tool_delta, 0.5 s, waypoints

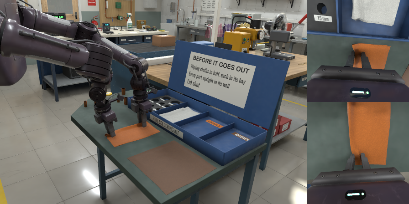R -171 546 969, 20 97 12, 61 -3 -79, 20. L -36 548 1074, 8 100 1, 60 -4 -80, 20. Base. Camera 562, 1 37 93, 100 -3 0

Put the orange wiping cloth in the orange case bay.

R500507502499500500491 L500505502500500500490 B500500500
